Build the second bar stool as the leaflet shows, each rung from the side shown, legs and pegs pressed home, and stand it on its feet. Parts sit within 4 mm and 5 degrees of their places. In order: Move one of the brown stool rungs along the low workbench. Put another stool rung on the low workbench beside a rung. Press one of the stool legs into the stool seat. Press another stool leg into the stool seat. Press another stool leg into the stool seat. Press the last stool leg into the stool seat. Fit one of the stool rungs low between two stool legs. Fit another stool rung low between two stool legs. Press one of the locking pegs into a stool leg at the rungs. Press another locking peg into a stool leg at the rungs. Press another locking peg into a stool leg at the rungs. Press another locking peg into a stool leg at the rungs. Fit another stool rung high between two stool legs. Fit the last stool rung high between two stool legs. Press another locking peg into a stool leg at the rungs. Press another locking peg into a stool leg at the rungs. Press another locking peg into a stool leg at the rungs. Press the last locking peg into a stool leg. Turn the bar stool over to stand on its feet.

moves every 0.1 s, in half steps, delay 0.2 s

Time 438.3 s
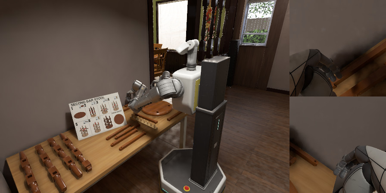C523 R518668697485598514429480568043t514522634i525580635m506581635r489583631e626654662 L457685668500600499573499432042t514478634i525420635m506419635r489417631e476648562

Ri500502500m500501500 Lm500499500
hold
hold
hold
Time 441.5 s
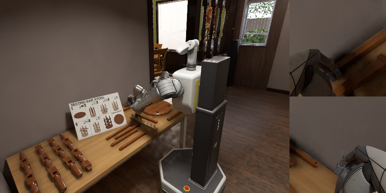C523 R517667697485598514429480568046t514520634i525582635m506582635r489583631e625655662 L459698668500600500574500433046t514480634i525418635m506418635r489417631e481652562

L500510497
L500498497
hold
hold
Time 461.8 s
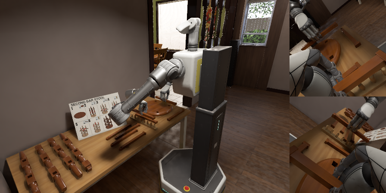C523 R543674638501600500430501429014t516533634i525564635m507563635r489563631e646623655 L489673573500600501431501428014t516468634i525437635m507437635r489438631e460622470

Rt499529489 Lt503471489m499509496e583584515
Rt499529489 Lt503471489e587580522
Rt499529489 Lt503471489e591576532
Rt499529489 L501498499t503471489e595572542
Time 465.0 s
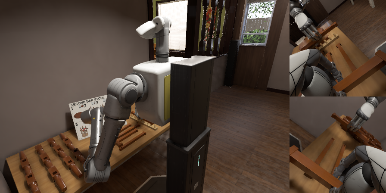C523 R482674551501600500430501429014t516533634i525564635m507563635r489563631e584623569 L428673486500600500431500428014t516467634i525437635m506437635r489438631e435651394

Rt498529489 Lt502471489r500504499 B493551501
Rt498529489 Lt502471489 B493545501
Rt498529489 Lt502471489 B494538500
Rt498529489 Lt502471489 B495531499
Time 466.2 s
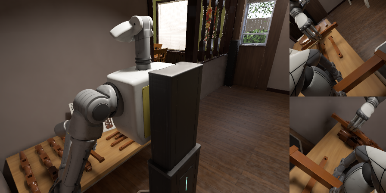C523 R463674525500600500430501429014t516533634i525564635m507563635r489563631e565623542 L409673460500600500431500428014t516468634i524437635m506438635r489438631e416651367

Rt497529489 Lt501471489
Rt497529489 Lt501471489
Rt497529489 Lt501471489
Rt497529489 Lt501471489
Rt497529489 Lt501471489
Rt497529489 L500500503t501471489
Rt497529489 L498506513t501471489
Rt497529489 L497514525500502500500t501471489i498515494
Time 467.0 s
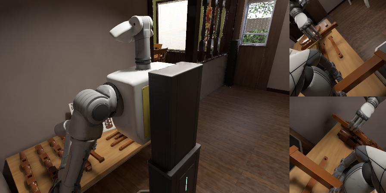C523 R463674525500600500430501429014t516533634i525564635m507563635r489563631e565623542 L409673460500600500431500428014t516468634i524437635m506438635r489438631e416651367

Rt497529489 L495520538500504500500t501471489
Rt497529489 L493526548t501471489
Rt497529489 L489528558500504500500t500471489
Rt497529489 L487530562t500471489
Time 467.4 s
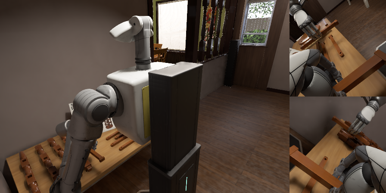C523 R463674525500600500430501429014t516533634i525564635m507563635r489563631e565623542 L408677466500600500430500429014t516468634i524437635m506438635r489438631e414652374

Rt497529489 L487530565501504501500t500471489
Rt497529489 L491536561501504501500t500471489m500508496e497500558
Rt497529489 L495548547t500471489e505502545
Rt497529489 L499556528501502501500t500471489e509504527
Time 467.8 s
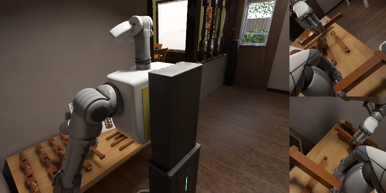C523 R463674525501600500430501429014t516533634i525564635m507563635r489563631e565623542 L405685481500600499427499431014t516468634i524437635m506438635r489438631e411651386

Rt497529489 L501556510t500471489
Rt497529489 L501546501t500471489
Rt497529489 L500536497t500471489
Rt497529489 L499522499t500471489
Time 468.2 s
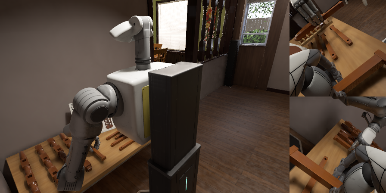C523 R463674525500600500430501429014t516533634i525564635m507563635r489563631e565623542 L405696485500600499427499432014t516468634i524437635m506438635r489438631e413652390

Rt497529489 L499510499t500471489
Rt497529489 Lt500471489
Rt497529489 Lt500471489
Rt497529489 Lt499471489
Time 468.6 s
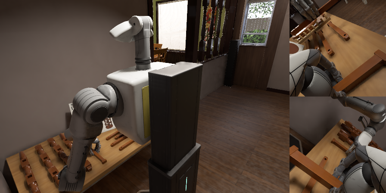C523 R463674525500600500430501429014t516533634i525564635m507563635r489563631e565623542 L405700485500600500427499432014t516468634i524437635m506438635r489438631e413653390

Rt497529489 Lt499471489
Rt497529489 Lt499471489
Rt497529489 Lt499484495i499509497m500505498r500502499
Rt497529489 Lt500498500i500501500m500501500r500501500
Rt497529489 Lt500501500i500499500m500499500r500499500
Rt497529489
Rt497529489 Lt500500499i500499500m500499500r500498500
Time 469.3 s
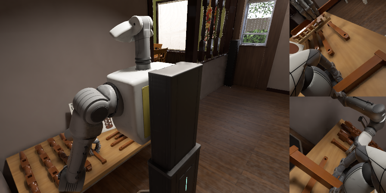C523 R463674525500600500430501429014t516533634i525564635m507563635r489563631e565623542 L405699485499600500427499432017t515470635i524436636m506437635r489438632e413653390

Rt497529489 Li500499500m500499500
Rt497529489 Lt500503500i500495500m500495500r500495500
Rt496529489 Lt499506500i500490500m500490500r500491500
Rt496529489 Lt499509500i500488500m500487500r500491499
Rt496529489 Lt498510500i500488500m500487500r500490500
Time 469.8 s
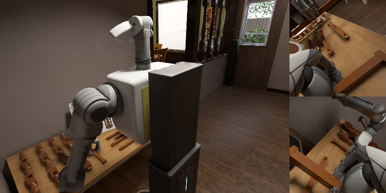C523 R463674525500600500430501429014t516533634i525564635m507563635r489563631e565623542 L405699485499600500427499432029t515474634i524429636m506429635r489430632e413653390

Rt496529489 Lt498510500i500489500m500488500r500489500
Rt496529489 Li501491500m500491500r500488500
Rt496529489 Lt500503500r500490500
Rt496529489
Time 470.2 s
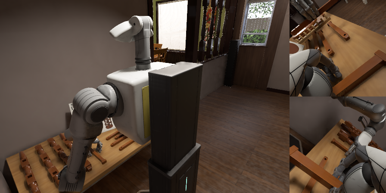C523 R463674525500600500430501429014t516533634i525564635m507563635r489563631e565623542 L405699485499600500427499432052t513484634i524416636m506416635r489419631e413653390

Rt496529489 Li500499500
Rt496529489
Rt496529489
Rt496529489
Rt496529489
Rt496529489
Rt496529489 L501490499
Rt496529489 L501476499
Rt496529489 L500456500
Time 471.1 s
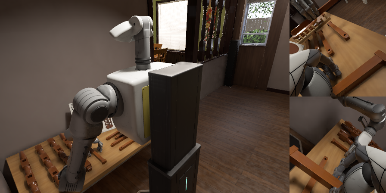C523 R463674525500600500430501429014t516533634i525564635m507563635r489563631e565623542 L405699485499600500427499432055t513485634i525414636m506414635r489413631e413653390

Rt496529489 L499434501
Rt496529489 L492422500500494500500e487494510
Rt496529489 L480426494500484500500
Rt496529489 L469446488499474499500
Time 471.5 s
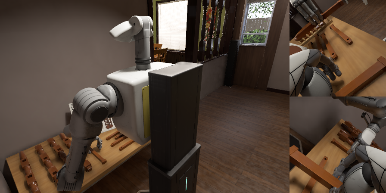C523 R463674525500600500430501429014t516533634i525564635m507563635r489563631e565623542 L405689485499600500427499432055t513485634i525414636m506414635r489413631e411651390

Rt496529489 L458470485499468499500
Rt496529489 L454490483500464500500
Rt496529489 L451496480500462500500
Rt496529489 L454496480500464500500
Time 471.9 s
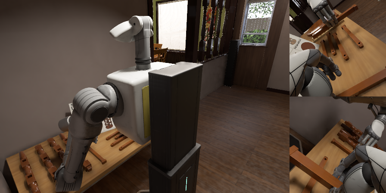C523 R463674525500600500430501429014t516533634i525564635m507563635r489563631e565623542 L398679483500600499442499419055t513485634i525414636m506414635r489413631e411652387

Rt496529489 L454492480501464501500
Rt496529489 L455490482501464501500e517508492
Rt496529489 L454492480500464500500e518508496
Rt496529489 L455494482499464501500
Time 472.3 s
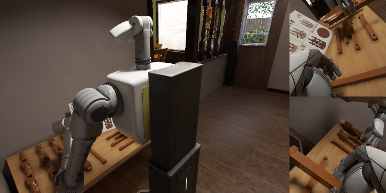C523 R463674525500600500430501429014t516533634i525564635m507563635r489563631e565623542 L387678479500600500468500405055t513485634i525414636m506414635r489413631e414653384

Rt496529489 L457494481500464503500
Rt496528489 L459492481500464503500
Rt496528489 L458492482501464501500
Rt496529489 L455492482500464500500
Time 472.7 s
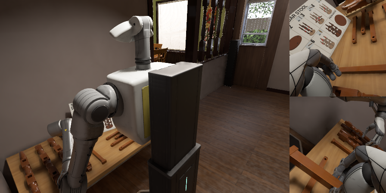C523 R463674525500600500430501429014t516533634i525564635m507563635r489563631e565623542 L378677476500600500491500400055t513485634i525414636m506414635r489413631e418654383

Rt496529489 L454494480500464500500
R496500496t496529489 L452492482500462503500
R485502490t496529489 L452494482500464503500
R472508482t495529489 L454494483499464501500
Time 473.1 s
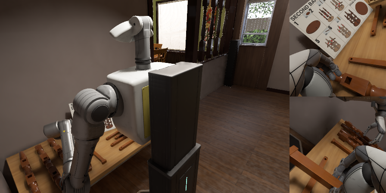C523 R463674525500600500430501429014t516533634i525563635m507563635r489563631e565623542 L369676473501600500517500401055t513485634i525414636m506414635r489413631e420655384

R458512474t495529489 L455494488500464500500
R447514468501498499500t495529489 L458494488501464501500
R440514460t495529489 L458494488500464503500e494498508
R436514456t495529489 L458496485499464501500e489496503
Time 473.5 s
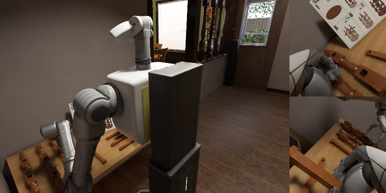C523 R455677520501600500430501429014t516533634i525563635m507563635r489563631e557628541 L358675470500600500545500411055t513485634i525414636m506414635r489413631e422656387

R435514457500498500500t495529489 L459496483499464501500e494498511
R433516462t495529489 L462498484500464500500e500500514
R429516463501498501500t495529489 L466500485501464501500e493498504
R429518463t495529489 L468500484500464503500e490496501
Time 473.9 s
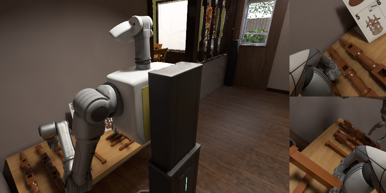C523 R443680512502600500431502428014t516533634i525563635m507563635r489563631e542634538 L350674467500600500565500424055t513485634i525414636m506414635r489413631e420655389

R430518462501498501500t495529489 L469500482499462501500e497498511
R434520460t495529489 L469500482499462501500e498498516
R433518462t495529489 L471502481499464501500e490496507
R437522463500500500500t495529489 L469502479499464501500e486496502
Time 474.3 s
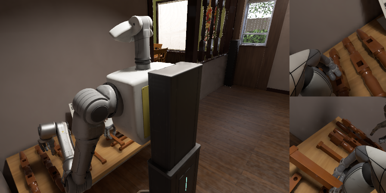C523 R426685504502600501432502427014t516533634i525563635m507563635r489563631e526639534 L342675463500600500585500447055t513485634i525414636m506414635r489413631e419655390

R443532466501498499500t495529489 L471502481500464500500e491496514
R460544475t495529489 L472502482501464501500e492496518
R481548485t495528489 L476502481499464501500e487494510
R499544496t495528489 L478504480499464501500e481494507
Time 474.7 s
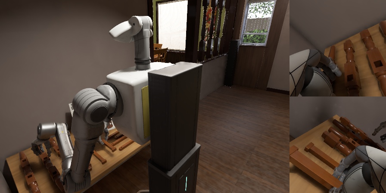C523 R414692497504600501433503426014t516533634i525563635m507563635r489563631e514641528 L335676460500600500595500470055t513485634i525414636m506414635r489413631e417654392

R504534502t495529489 L478504482499464501500e488494517
R504522502t495529489m499491496 L478508482500464500500
R503510500t495529489 L478508482500464500500e492494524
R503502500t495529489 L478508480499464501500e481492512
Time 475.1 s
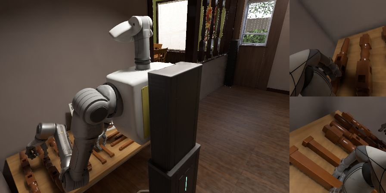C523 R414699497503600501433503426014t516533634i525563635m507563635r489563631e513642525 L330677456500600500600500496055t513485634i525414636m506414635r489413631e415653395

Rt495529489 L478506480499464501500e476490509
Rt495529489 L476506481499464501500e480490519
Rt495529489 L476504481499464501500e484490529
Rt495529489 L476506481500464500500e485488531
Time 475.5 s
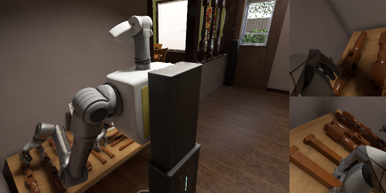C523 R414700497503600501433503426014t516533634i525563635m506563635r489563631e514643525 L325679452500600500597500522055t513485634i525414636m506414635r489413631e412651398

Rt495528489 L475506482500464500500
Rt495528489 L475506482499464501500
Rt495529489 L475504482499464501500
Rt495529489 L478504482499466501500
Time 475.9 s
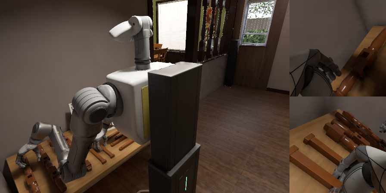C523 R414700497503600501433503426014t516533634i525563635m506563635r489563631e514643525 L319681448500600500588500547055t513485634i525414636m506414635r489413631e409649404

Rt494529489 L481504483500470500500
Rt494529489 L486504486500476500500
Rt494528489 L493504490500482500500
Rt494529489 L496500496499490501500
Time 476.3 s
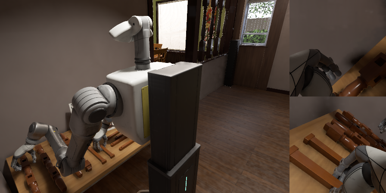C523 R414700497503600501433503426014t516533634i525563635m506563635r489563631e514643525 L315682444501600500576500565055t513485634i525414636m506414635r489413631e405646409

Rt494529489 L499498499499496501500
Rt494528489
Rt494528489i498484493
Rt494528489
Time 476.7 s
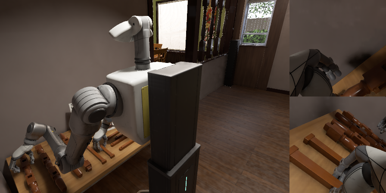C523 R414700497503600501433503426014t516533634i525563635m506563635r489563631e514643525 L314683444500600499573500569055t513485634i525414636m506414635r489413631e405645410

Rt494529489
Rt497523492i498488495m500493497
Rt498509498i499495499m500497499r500499500
Rt500499500i500501500m500501500r500501500
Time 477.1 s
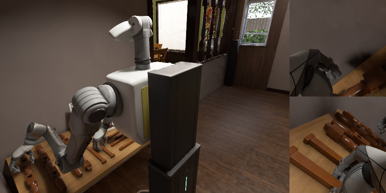C523 R414700497503600501433503426014t516533634i525563635m506563635r489563631e514643525 L314683444500600499573500569055t513485634i525414636m506414635r489413631e405645410

hold
Ri500501500m500501500r500501500
Rt500500499i500501500m500501500r500501500
Rt500498500i500503500m500503500r500503500
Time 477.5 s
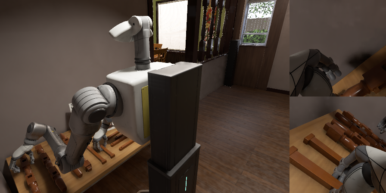C523 R414700497503600501433503426018t515530634i525565635m506565635r489564631e514643525 L314683444500600499573500569055t513485634i525414636m506414635r489413631e405645410

Rt499495500i500508500m500508500r500508500
Rt499493500i500510500m500511500r500509500
Rt499491500i500512500m500512500r500510500
Rt499491500i500511500m500511500r500511500
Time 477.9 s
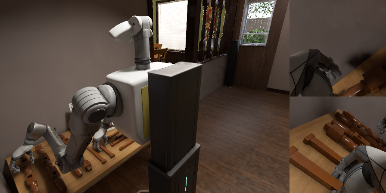C523 R414700497503600501433503426030t515526634i525572635m506572635r489571631e514643525 L314683444500600499573500569055t513485634i525414636m506414635r489413631e405645410

Rt499491500i499511500m500511500r500512500
Rt499494500m500507500r500510500
Rt500497500m500505500
Ri500501500m500503500r500502500
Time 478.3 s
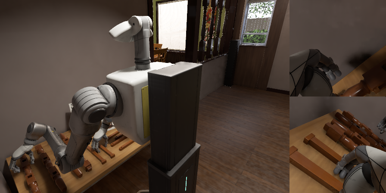C523 R414700497503600501433503426054t513515634i525586635m506585635r489586631e514643525 L314683444500600499573500569055t513485634i525414636m506414635r489413631e405645410

Rm500503500
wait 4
R501498499
R501486499
R503472500
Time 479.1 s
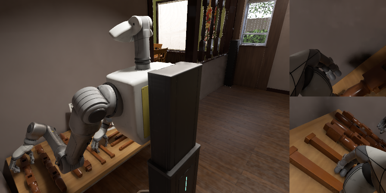C523 R414700497503600501433503426055t513515634i525586635m506587635r489587631e514643525 L314683444500600499573500569055t513485634i525414636m506414635r489413631e405645410

R503450500m500499500
R503436497
R486428497 L501502499
R465432495499502501500m500499500 L501508499
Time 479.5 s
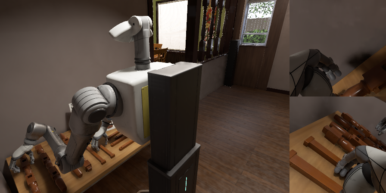C523 R414693497503600502433503426056t513515634i525586635m506587635r489587631e514641528 L314683444500600499573500569055t513485634i525414636m506414635r489413631e405645410

R439454494 L500516500
R421482492499504501500 L501522501
R412500495 L501526501
R412506495500504503500 L501530501
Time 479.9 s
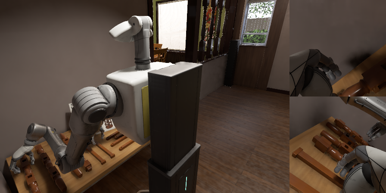C523 R405682496502600501432502427055t513515634i525586635m506586635r489587631e503637528 L314685444500600499573500569055t513485634i525414636m506414635r489413631e405645410

R412504495 L503530500
R410500495501504504500 L504530499
R407498498501504504500 L504526499
R405498499501504504500 L503522500
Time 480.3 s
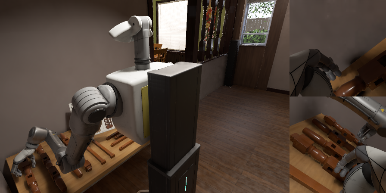C523 R386683495502600500430502428055t513515634i525586635m506586635r489587631e485632523 L314692444500600499573500569055t513485634i525414636m506414635r489413631e406646411

R417496499501504504500 L500516500
R431496500 L500512500
R450498500500502503500 L503506500
R467500501500502503500
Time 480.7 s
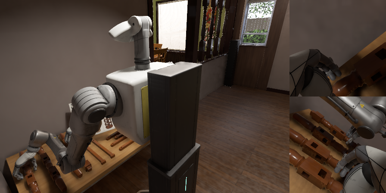C523 R366683495501600500428501430055t513515634i525586635m506586635r489587631e469623516 L314697444500600499573500569055t513485634i525414636m506414635r489413631e406646411

R484500501
hold
hold
hold
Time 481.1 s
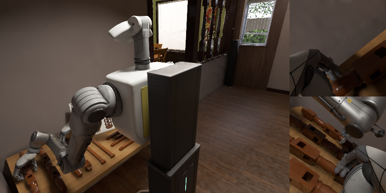C523 R361683495500600500428500431055t513515634i525586635m506586635r489587631e464620513 L314698444500600499573500569055t513485634i525414636m506414635r489413631e406646411

hold
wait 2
R504496502 L503496500
hold
L503496500
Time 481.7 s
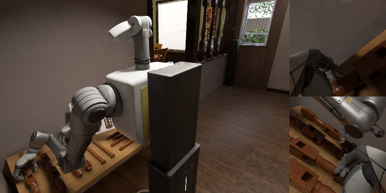C523 R361683495500600500428500431055t513515634i525586635m506586635r489587631e464620513 L314698444500600499573500569055t513485634i525414636m506414635r489413631e406646411

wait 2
R503506500 L501498501t501497500i500503500m500503500r500503500
R503514500 L499498501t501495500i500505500m500505500r500505500
R504524499 L497500503t501495500i500505500r500505500
R504530499e492492497 Lt501496500i500506500m500505500r500505500
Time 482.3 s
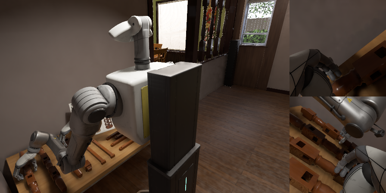C523 R361684495500600500428500431055t513515634i525586635m506586635r489587631e464620512 L314698444500600499573500569052t513484634i525415636m506415635r489414631e406646411

R506536497e490488501 L500498500t501496500i500506500m500505500r500505500
R506538500e486484497 Li500506500m500505500r500505500
R506536500e482484490 Lt501497500i500506500m500505500r500505500
R503530500e481482485 L503498500t501496500i500506500m500505500r500505500
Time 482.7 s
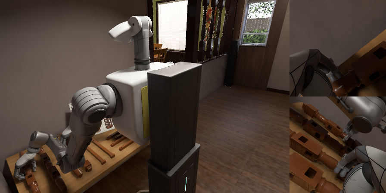C523 R361691495500600500428500431055t513515634i525586635m506586635r489587631e462618512 L313698444500600499573500569040t514478634i525423636m506422635r489421631e405646411

R503522500e481484485 Lt500501500i500506500m500505500r500505500
R503516500e483488485 Li500501500m500505500r500505500
Re489492488 L501498501501500499500t500498500i500503499m501500500r500506500
R503500497 Lt501485498i499507498m500501499r500501500
